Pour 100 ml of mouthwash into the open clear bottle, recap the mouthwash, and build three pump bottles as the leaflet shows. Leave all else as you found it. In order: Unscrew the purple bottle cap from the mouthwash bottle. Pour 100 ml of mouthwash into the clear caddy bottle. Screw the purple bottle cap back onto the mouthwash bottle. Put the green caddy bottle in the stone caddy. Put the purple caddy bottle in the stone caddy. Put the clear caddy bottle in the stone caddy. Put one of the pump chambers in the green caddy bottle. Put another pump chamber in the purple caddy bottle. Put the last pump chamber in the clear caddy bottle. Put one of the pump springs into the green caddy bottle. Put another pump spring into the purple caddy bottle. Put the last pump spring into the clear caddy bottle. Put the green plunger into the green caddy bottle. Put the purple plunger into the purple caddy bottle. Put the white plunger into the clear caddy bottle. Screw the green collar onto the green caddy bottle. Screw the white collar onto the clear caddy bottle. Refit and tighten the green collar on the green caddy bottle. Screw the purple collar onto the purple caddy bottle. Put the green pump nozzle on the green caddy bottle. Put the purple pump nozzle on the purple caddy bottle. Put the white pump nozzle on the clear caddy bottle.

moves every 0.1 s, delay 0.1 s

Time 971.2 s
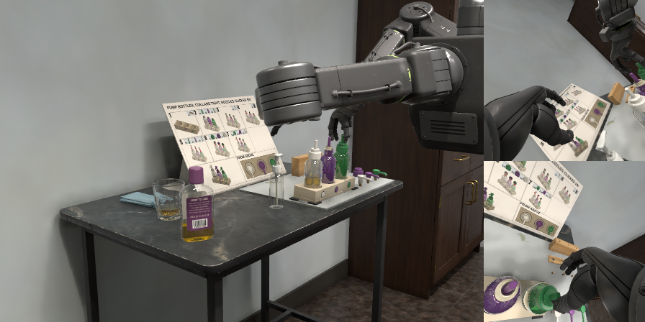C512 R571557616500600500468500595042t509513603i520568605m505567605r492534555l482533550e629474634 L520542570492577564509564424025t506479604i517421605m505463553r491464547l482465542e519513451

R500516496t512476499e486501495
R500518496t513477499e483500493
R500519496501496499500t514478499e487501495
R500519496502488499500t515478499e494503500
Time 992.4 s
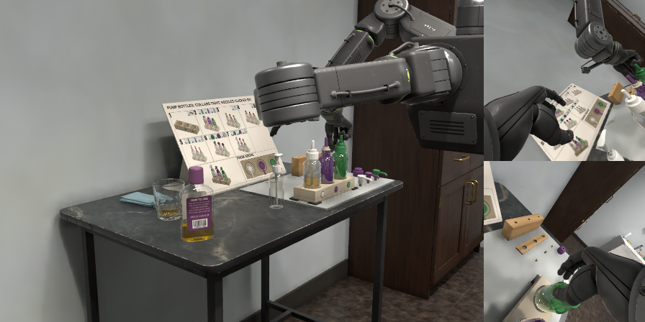C512 R568565618500600500559500581021t512523604i520556605m505556605r492534555l482533550e606471618 L520542570492577564509564424025t506479604i517421605m505463553r491464547l482465542e519513451

hold
hold
hold
hold
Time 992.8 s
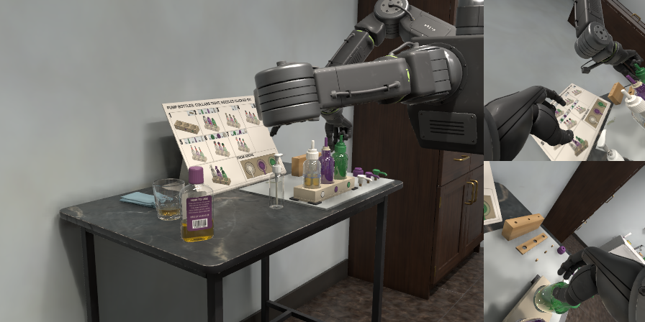C512 R568565618500600500559500581021t512523604i520556605m505556605r492534555l482533550e606471618 L520542570492577564509564424025t506479604i517421605m505463553r491464547l482465542e519513451

hold
hold
hold
hold
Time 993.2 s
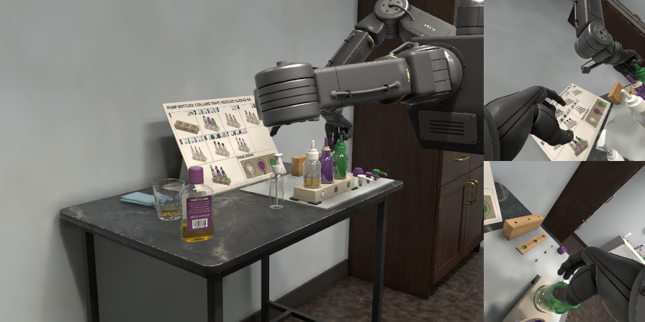C512 R568565618500600500559500581021t512523604i520556605m505556605r492534555l482533550e606471618 L520542570492577564509564424025t506479604i517421605m505463553r491464547l482465542e519513451

hold
hold
hold
hold
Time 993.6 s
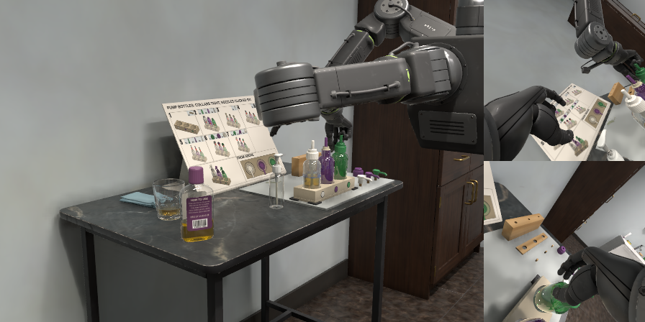C512 R568565618500600500559500581021t512523604i520556605m505556605r492534555l482533550e606471618 L520542570492577564509564424025t506479604i517421605m505463553r491464547l482465542e519513451

hold
hold
hold
hold
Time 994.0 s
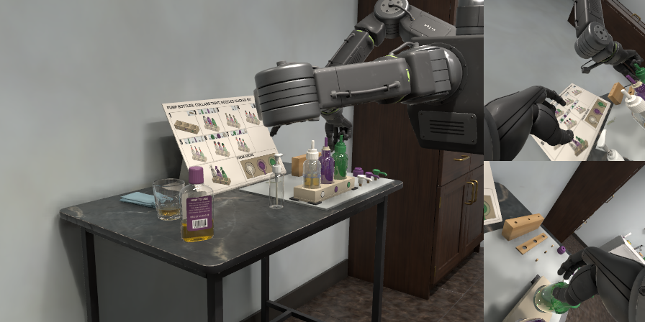C512 R568565618500600500559500581021t512523604i520556605m505556605r492534555l482533550e606471618 L520542570492577564509564424025t506479604i517421605m505463553r491464547l482465542e519513451

hold
hold
hold
hold
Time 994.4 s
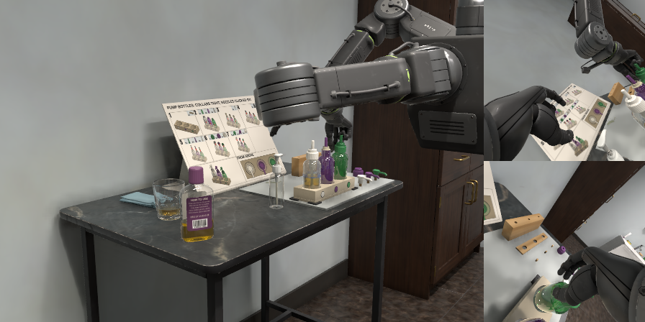C512 R568565618500600500559500581021t512523604i520556605m505556605r492534555l482533550e606471618 L520542570492577564509564424025t506479604i517421605m505463553r491464547l482465542e519513451

hold
hold
hold
hold
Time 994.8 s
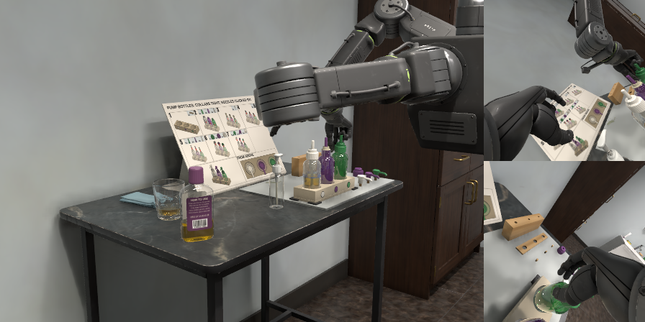C512 R568565618500600500559500581021t512523604i520556605m505556605r492534555l482533550e606471618 L520542570492577564509564424025t506479604i517421605m505463553r491464547l482465542e519513451

hold
hold
hold
hold
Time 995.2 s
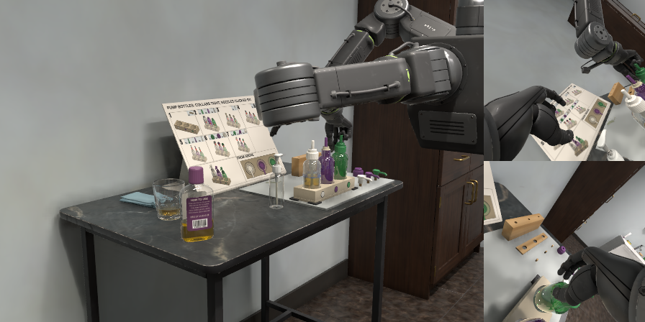C512 R568565618500600500559500581021t512523604i520556605m505556605r492534555l482533550e606471618 L520542570492577564509564424025t506479604i517421605m505463553r491464547l482465542e519513451

hold
hold
hold
hold
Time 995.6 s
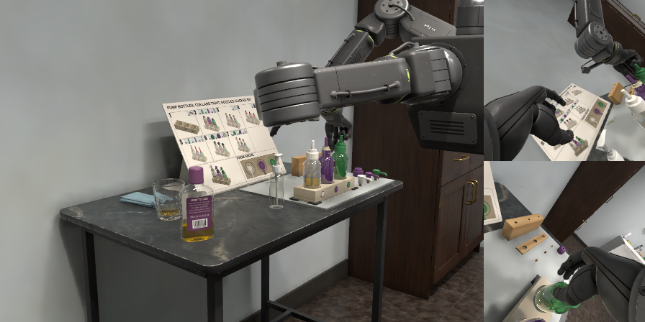C512 R568565618500600500559500581021t512523604i520556605m505556605r492534555l482533550e606471618 L520542570492577564509564424025t506479604i517421605m505463553r491464547l482465542e519513451

hold
hold
hold
hold
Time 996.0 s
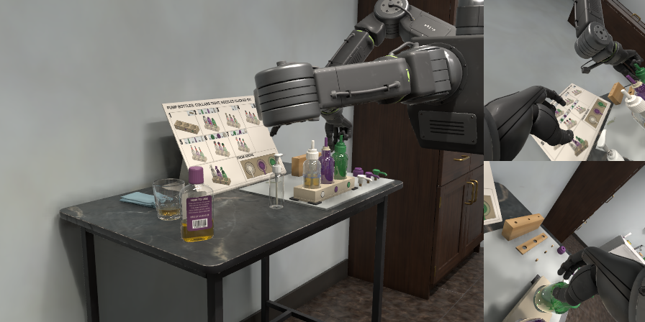C512 R568565618500600500559500581021t512523604i520556605m505556605r492534555l482533550e606471618 L520542570492577564509564424025t506479604i517421605m505463553r491464547l482465542e519513451

hold
hold
hold
hold
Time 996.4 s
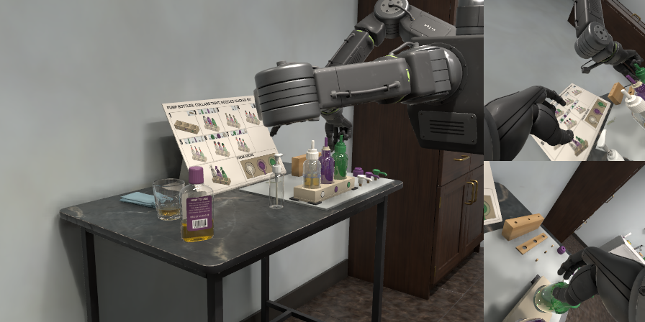C512 R568565618500600500559500581021t512523604i520556605m505556605r492534555l482533550e606471618 L520542570492577564509564424025t506479604i517421605m505463553r491464547l482465542e519513451

hold
hold
hold
hold
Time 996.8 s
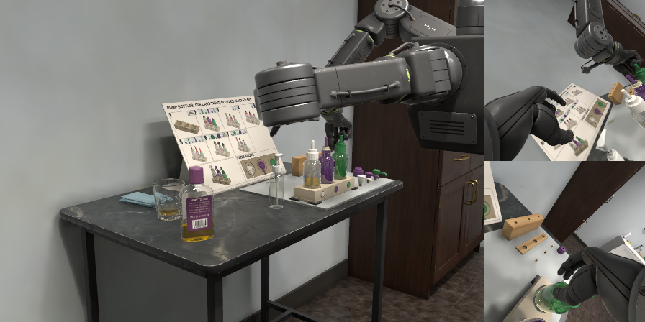C512 R568565618500600500559500581021t512523604i520556605m505556605r492534555l482533550e606471618 L520542570492577564509564424025t506479604i517421605m505463553r491464547l482465542e519513451

hold
hold
hold
hold
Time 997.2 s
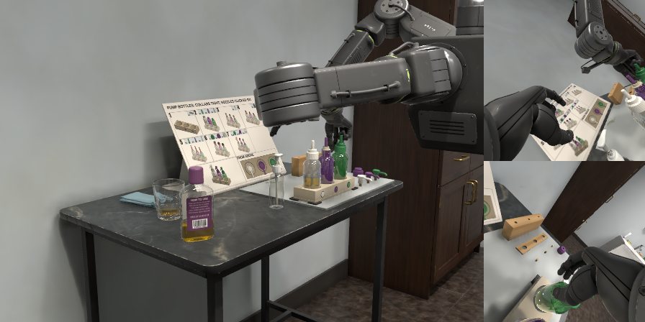C512 R568565618500600500559500581021t512523604i520556605m505556605r492534555l482533550e606471618 L520542570492577564509564424025t506479604i517421605m505463553r491464547l482465542e519513451

hold
hold
hold
hold
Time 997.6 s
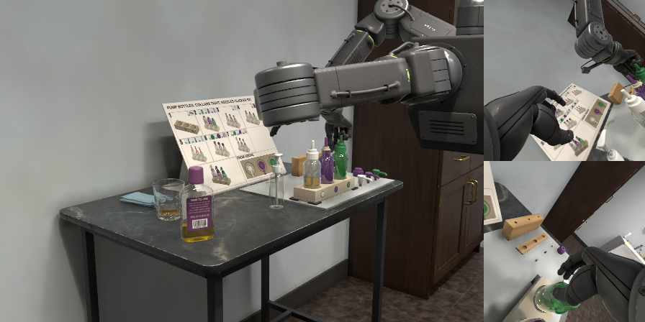C512 R568565618500600500559500581021t512523604i520556605m505556605r492534555l482533550e606471618 L520542570492577564509564424025t506479604i517421605m505463553r491464547l482465542e519513451

hold
Rt500498500i500502500m500501500
Rt500493500i500507500m500507500
Rt500487500i500513500m500512500
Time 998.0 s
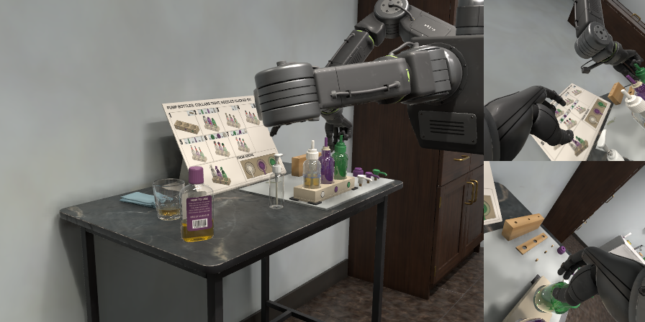C512 R568565618500600500559500581025t512521604i520558605m505558605r492534555l482533550e606471618 L520542570492577564509564424025t506479604i517421605m505463553r491464547l482465542e519513451

Ri500512500m500511500
Rm500507500
hold
hold
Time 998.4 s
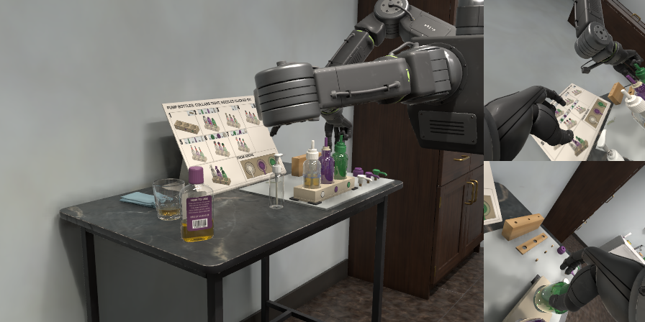C512 R568565618500600500559500581047t512510604i520570605m505569605r492534555l482533550e606471618 L520542570492577564509564424025t506479604i517421605m505463553r491464547l482465542e519513451

hold
hold
hold
R502499500
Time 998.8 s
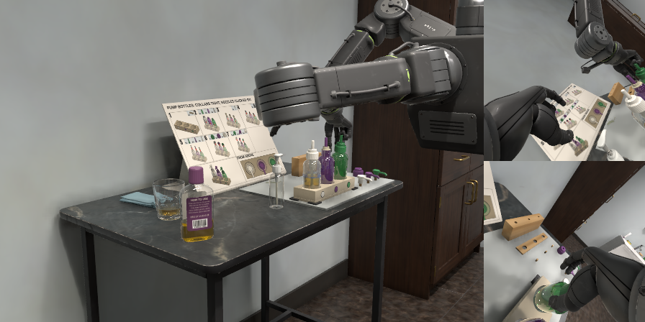C512 R568565618500600500559500581047t512510604i520570605m505569605r492534555l482533550e606471618 L520542570492577564509564424025t506479604i517421605m505463553r491464547l482465542e519513451

R502498500
R501497500
R501487500e503490495
R501473500e507477487
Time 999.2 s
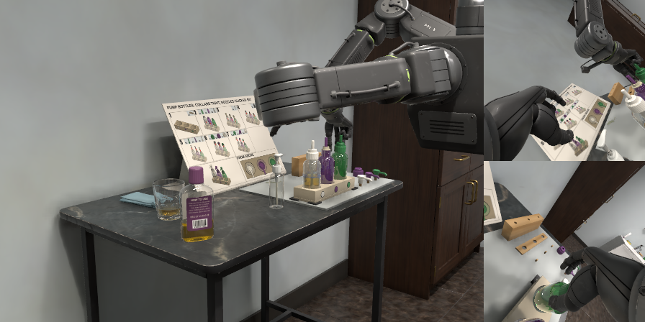C512 R568563618500600500559500581047t512510604i520570605m505569605r492534555l482533550e607470617 L520542570492577564509564424025t506479604i517421605m505463553r491464547l482465542e519513451

R504464504500497500500e514469487
R509462509500492500500e522470493
R514471517500486500500
R519485524500481500500
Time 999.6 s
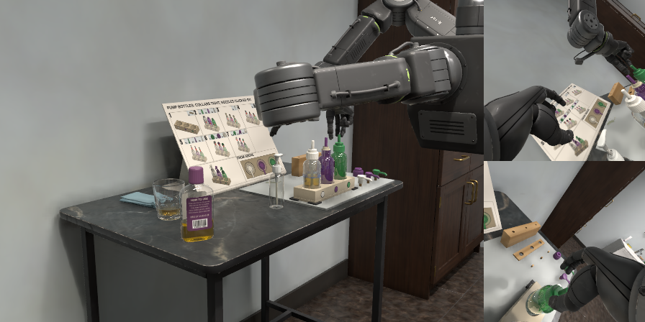C512 R570552620500600500553500585047t512510604i520570605m505569605r492534555l482533550e613460615 L520542570492577564509564424025t506479604i517421605m505463553r491464547l482465542e519513451

R521498528500478500500
R522508529500476500500
R522516528500475500500e530508525
R523523528501475500500e534521535
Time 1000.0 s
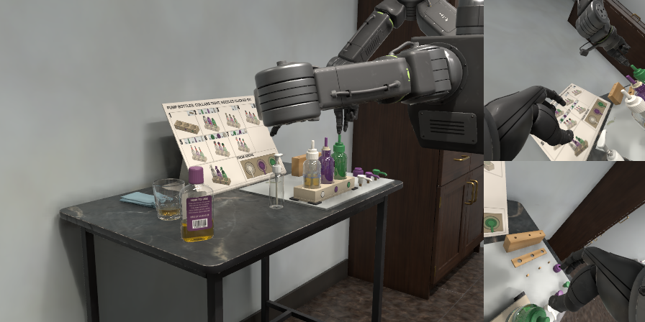C512 R576553630500600500530500595047t512510604i520570605m505569605r492534555l482533550e623459621 L520542570492577564509564424025t506479604i517421605m505463553r491464547l482465542e519513451

R523529529501475500500e539533542
R523532530501476500500e545542545
R523533530500476500500e550547542
R524532529500476500500e555549537
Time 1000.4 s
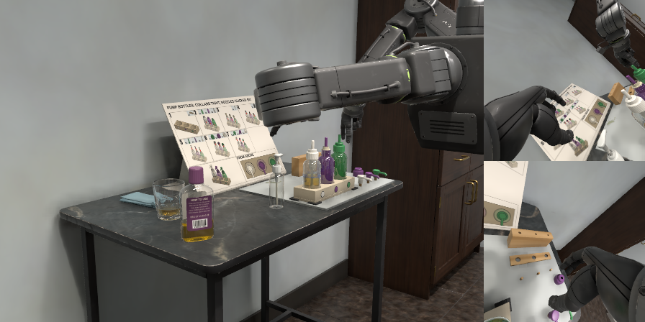C512 R583563639500600500502500600047t512510604i520570605m505569605r492534555l482533550e637470635 L520542570492577564509564424025t506479604i517421605m505463553r491464547l482465542e519513451

R524532529500476500500e558549530
R523533529501476501500e559549523
R523533529501476501500e557548515
R523533529501476501500e559546509
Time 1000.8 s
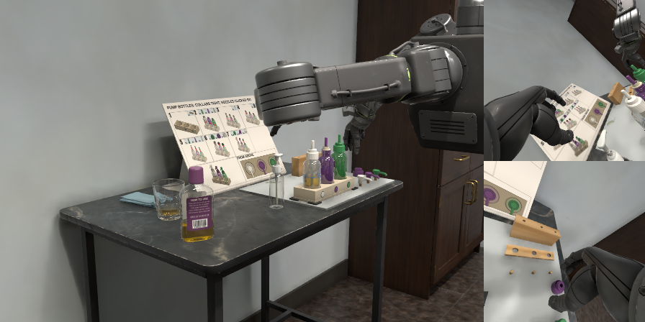C512 R589574649500600500475500597047t512510604i520570605m505569605r492534555l482533550e655486643 L520542570492577564509564424025t506479604i517421605m505463553r491464547l482465542e519513451

R522529527501478500500e551541503
R519525523501481500500e543534500
R514517517501487500500e529524498
hold
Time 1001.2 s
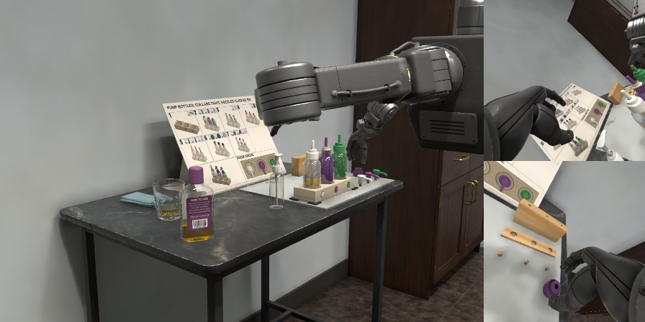C512 R595582657500600500454500589047t512510604i520570605m505569605r492534555l482533550e669497644 L520542570492577564509564424025t506479604i517421605m505463553r491464547l482465542e519513451

R504504504
R501500501500499501500
hold
hold
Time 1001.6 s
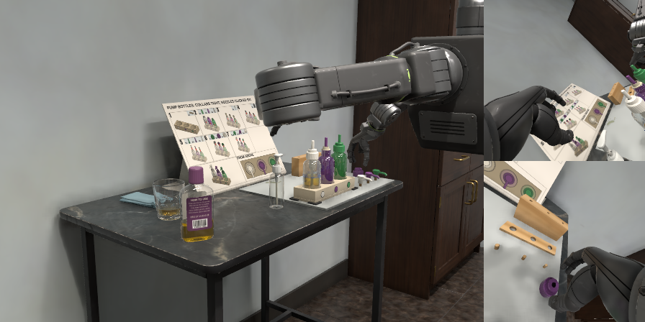C512 R596583658500600500452500588047t512510604i520570605m505569605r492534555l482533550e671499644 L520542570492577564509564424025t506479604i517421605m505463553r491464547l482465542e519513451

hold
hold
hold
hold
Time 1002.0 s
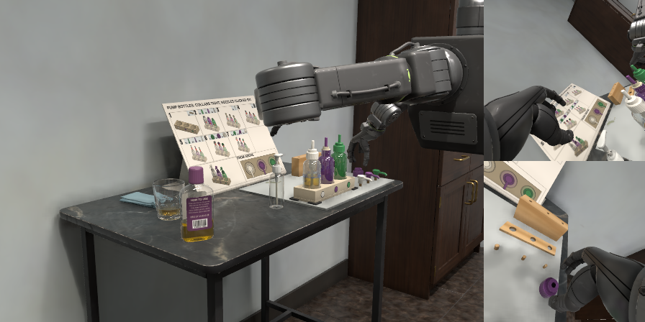C512 R596583658499600500452500588047t512510604i520570605m505569605r492534555l482533550e671499644 L520542570492577564509564424025t506479604i517421605m505463553r491464547l482465542e519513451

R500499499
hold
hold
hold
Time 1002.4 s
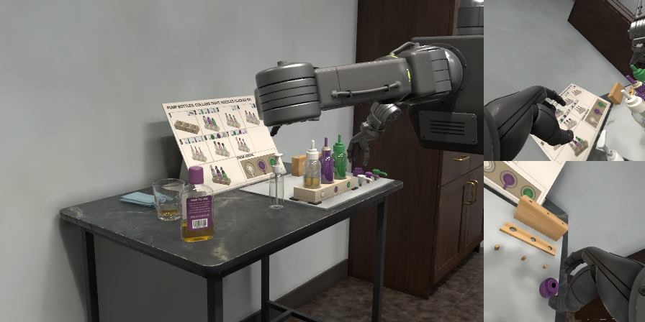C512 R596583658499600500452500588047t512510604i520570605m505569605r492534555l482533550e671499644 L520542570492577564509564424025t506479604i517421605m505463553r491464547l482465542e519513451

hold
hold
hold
hold
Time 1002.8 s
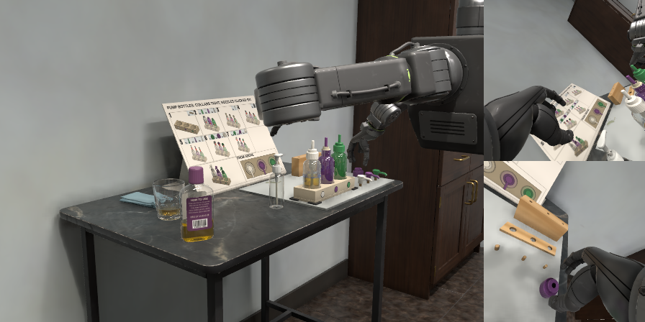C512 R596583658499600500452500588047t512510604i520570605m505569605r492534555l482533550e671499644 L520542570492577564509564424025t506479604i517421605m505463553r491464547l482465542e519513451

hold
hold
hold
hold
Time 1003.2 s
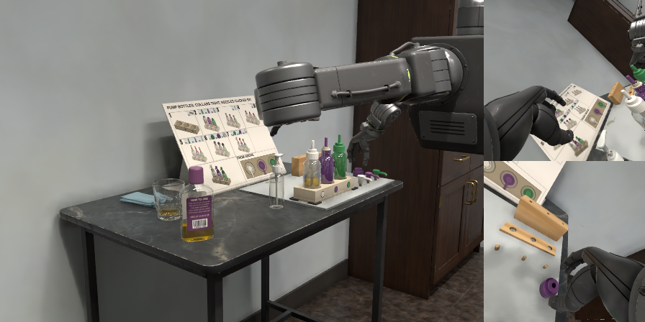C512 R596583658500600500452500588047t512510604i520570605m505569605r492534555l482533550e671499644 L520542570492577564509564424025t506479604i517421605m505463553r491464547l482465542e519513451

R500509499e496506502
R500518499e495513503
R500525499e494520503
R500525499e496522502
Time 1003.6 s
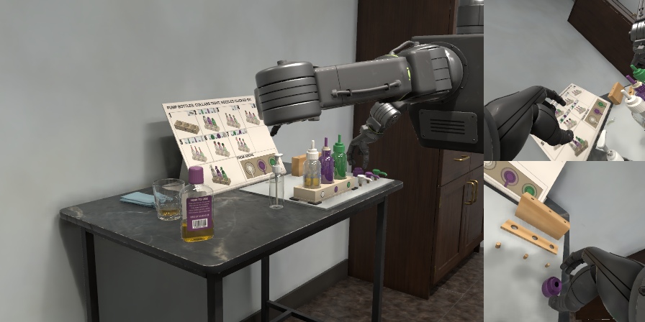C512 R595587658500600500452500588047t512510604i520570605m505569605r492534555l482533550e670502645 L520542570492577564509564424025t506479604i517421605m505463553r491464547l482465542e519513451

R501517499500500500500
hold
R501502499
hold
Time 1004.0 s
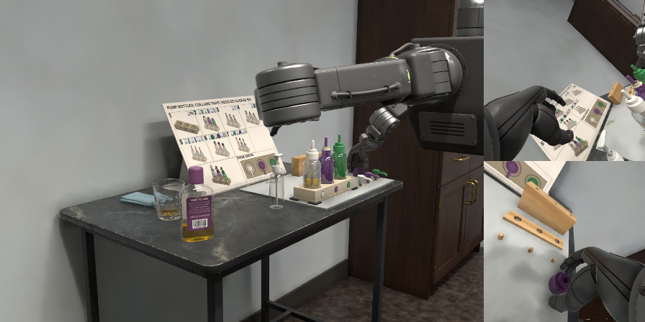C512 R596592658500600500452500588047t512510604i520570605m505569605r492534555l482533550e670506645 L520542570492577564509564424025t506479604i517421605m505463553r491464547l482465542e519514451

hold
hold
hold
hold
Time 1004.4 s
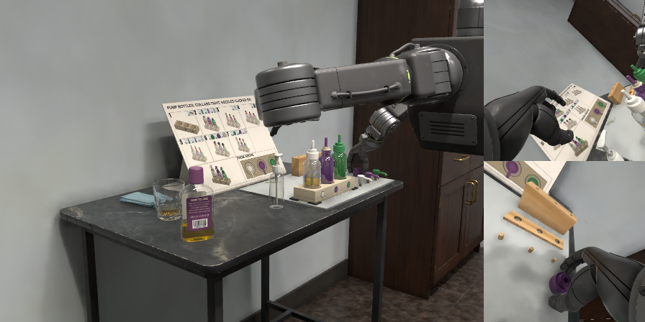C512 R595592658500600500452500588047t512510604i520570605m505569605r492534555l482533550e670506645 L520542570492577564509564424025t506479604i517421605m505463553r491464547l482465542e519514451

hold
hold
hold
hold
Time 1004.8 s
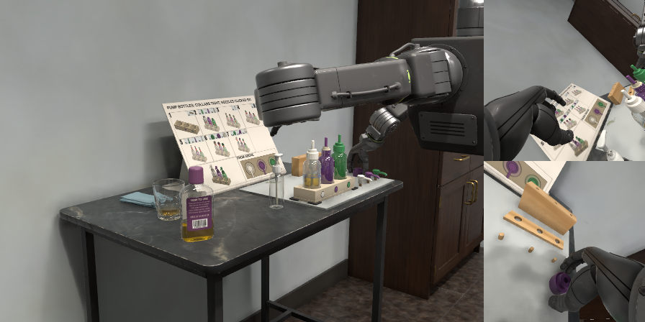C512 R595592657500600500452500588047t512510604i520570605m505569605r492534555l482533550e670506645 L520542570492577564509564424025t506479604i517421605m505463553r491464547l482465542e519514451

hold
hold
hold
hold
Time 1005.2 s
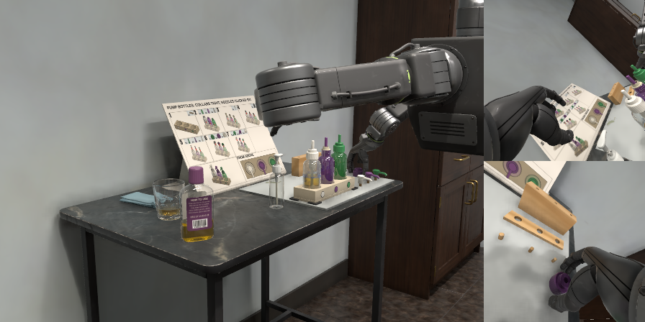C512 R595592657500600500452500588047t512510604i520570605m505569605r492534555l482533550e670506645 L520542570492577564509564424025t506479604i517421605m505463553r491464547l482465542e519514451

hold
hold
hold
hold
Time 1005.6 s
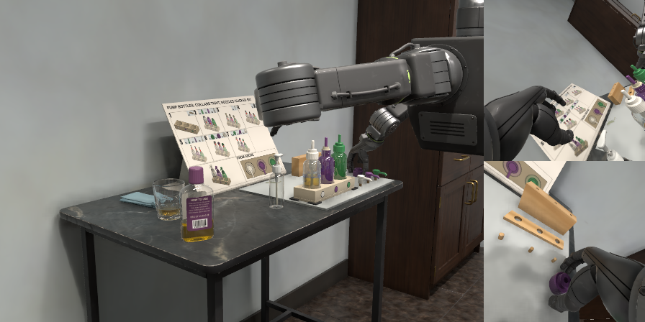C512 R595592657500600500452500588047t512510604i520570605m505569605r492534555l482533550e670506645 L520542570492577564509564424025t506479604i517421605m505463553r491464547l482465542e519514451

hold
hold
hold
hold
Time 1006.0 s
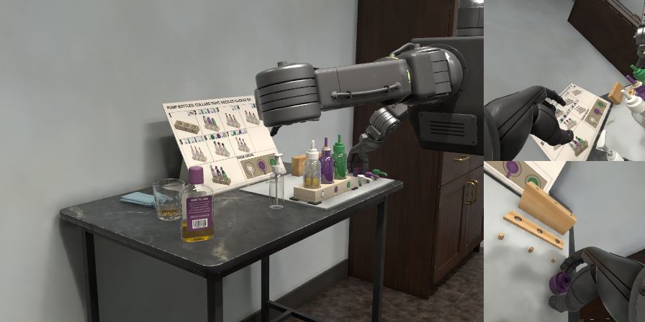C512 R595592657500600500452500588047t512510604i520570605m505569605r492534555l482533550e670506645 L520542570492577564509564424025t506479604i517421605m505463553r491464547l482465542e519514451

hold
hold
hold
hold
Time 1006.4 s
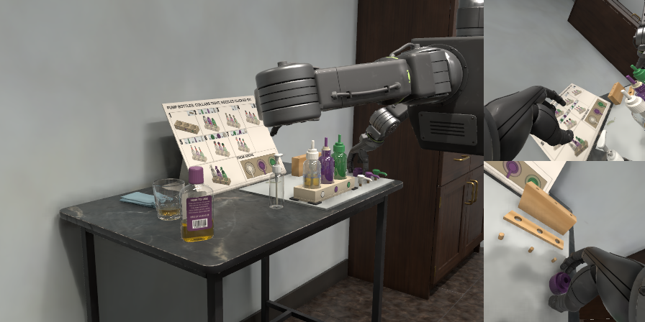C512 R595592657500600500452500588047t512510604i520570605m505569605r492534555l482533550e670506645 L520542570492577564509564424025t506479604i517421605m505463553r491464547l482465542e519514451

hold
hold
hold
hold
